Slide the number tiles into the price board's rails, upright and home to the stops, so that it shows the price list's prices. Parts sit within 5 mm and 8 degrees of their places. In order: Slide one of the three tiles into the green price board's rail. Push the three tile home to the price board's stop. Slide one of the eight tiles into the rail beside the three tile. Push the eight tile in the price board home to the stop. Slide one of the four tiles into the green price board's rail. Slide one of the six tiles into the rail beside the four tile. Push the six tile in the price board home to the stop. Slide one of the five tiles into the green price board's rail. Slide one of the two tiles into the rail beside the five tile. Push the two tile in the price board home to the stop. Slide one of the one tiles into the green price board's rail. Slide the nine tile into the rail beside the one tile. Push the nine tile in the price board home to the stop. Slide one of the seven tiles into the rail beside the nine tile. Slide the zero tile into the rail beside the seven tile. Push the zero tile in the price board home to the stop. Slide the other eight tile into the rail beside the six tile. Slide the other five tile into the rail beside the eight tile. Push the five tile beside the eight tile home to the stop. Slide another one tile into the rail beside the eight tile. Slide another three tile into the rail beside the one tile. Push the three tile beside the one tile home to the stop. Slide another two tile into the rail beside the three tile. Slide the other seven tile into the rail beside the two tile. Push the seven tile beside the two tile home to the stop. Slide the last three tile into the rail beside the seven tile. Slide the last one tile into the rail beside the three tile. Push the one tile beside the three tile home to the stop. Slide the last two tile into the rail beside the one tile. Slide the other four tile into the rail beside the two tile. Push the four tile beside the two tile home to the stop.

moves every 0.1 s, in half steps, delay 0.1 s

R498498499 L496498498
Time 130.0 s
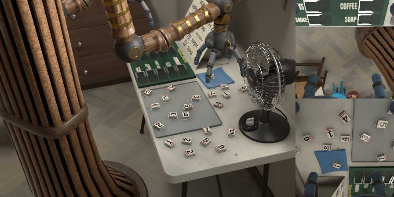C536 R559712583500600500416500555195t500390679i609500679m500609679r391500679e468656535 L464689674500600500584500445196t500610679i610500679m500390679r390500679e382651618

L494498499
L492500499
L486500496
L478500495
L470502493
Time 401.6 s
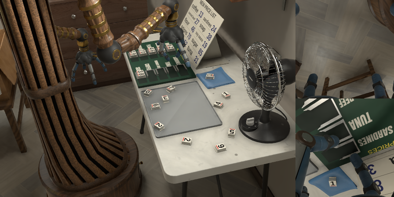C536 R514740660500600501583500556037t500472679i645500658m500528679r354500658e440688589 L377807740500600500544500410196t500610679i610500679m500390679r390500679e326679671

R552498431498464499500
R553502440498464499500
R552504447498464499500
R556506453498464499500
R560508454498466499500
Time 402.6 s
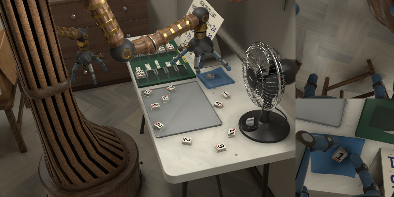C536 R549747637499600500529500596037t500472679i645500658m500528679r354500658e459684585 L378807740500600500544500410196t500610679i610500679m500390679r390500679e326679671

R553526508501488498500
R534518513
R519510511
hold
hold
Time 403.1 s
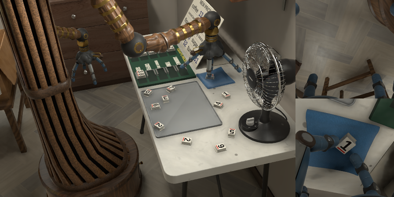C536 R558752640500600500524500597037t500472679i645500658m500528679r354500658e468680587 L378807740500600500544500410196t500610679i610500679m500390679r390500679e326679671

R498500499
R500500500500500500500
hold
hold
R498502499
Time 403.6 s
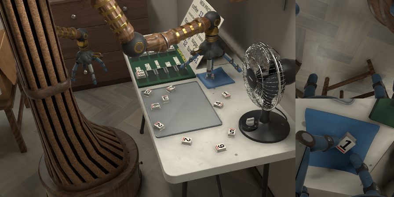C536 R558752640500600500524500597037t500472679i645500658m500528679r354500658e468680587 L378807740500600500544500410196t500610679i610500679m500390679r390500679e326679671

R499508497
R498512499
R498512499
R499512502
R499512502
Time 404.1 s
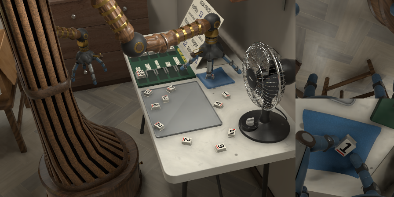C536 R558756640500600500524500597037t500472679i645500658m500528679r354500658e468680587 L378807740500600500544500410196t500610679i610500679m500390679r390500679e326679671

R498510499
R498506499
hold
R500500500
hold
hold
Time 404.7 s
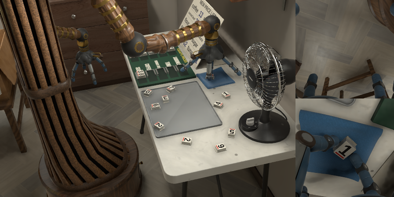C536 R558758640500600500524500597037t500472679i645500658m500528679r354500658e469680587 L378807740500600500544500410196t500610679i610500679m500390679r390500679e326679671

Rt500503500m500497500
Rt500505500m500494500
Rt500505500
Rt500504498m500494497
Rt500512494i497500502m500482490r505500505
Rt500501500i500500499m500497499r500499500e509498489
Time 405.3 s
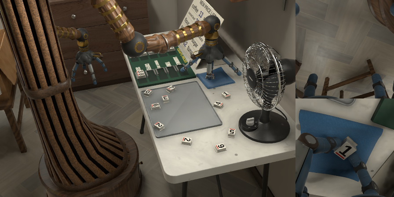C536 R558758640500600500524500597024t500478678i644500659m500521677r355500658e469680587 L378807740500600500544500410196t500610679i610500679m500390679r390500679e326679671

Rt500505498i499500500m500492497r503500503e513494480
Rt500512494i499500500m500482491r504500503e516494479
Rt500517490i497500503m500476486r506500505e516494479
Rt500514492i495500504m500481489r508500506e516492479
Rt500511494i496500503m500484491r508500506e519490478
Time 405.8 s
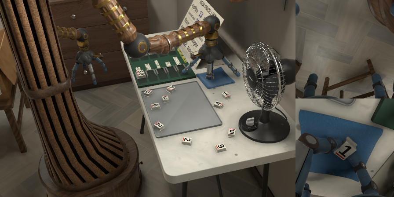C536 R558758640500600500524500597022t500479678i636500666m500520678r362500665e472679582 L378807740500600500544500410196t500610679i610500679m500390679r390500679e326679671

Rt500510495i495500504m499485492r508500506e519490478
Rt500509495i496500503m499486493r508500505e519490476
Ri497500502m500487493e522488475
Rt500509496m500488494r503500502e524488476
Rt500508496i499500501r504500502e524486476
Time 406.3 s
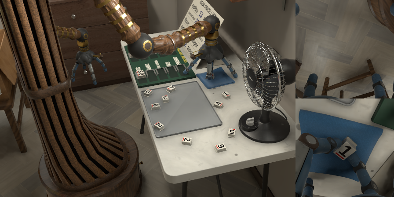C536 R558758640500600500524500597023t500478678i630500670m500521678r373500672e476677576 L378807740500600500544500410196t500610679i610500679m500390679r390500679e326679671

Rr505500502e524484476
Rm500490495r503500501e526482476
R498494499t500507496r504500502
R499486497m500491496r506500503
R498478499e506496492
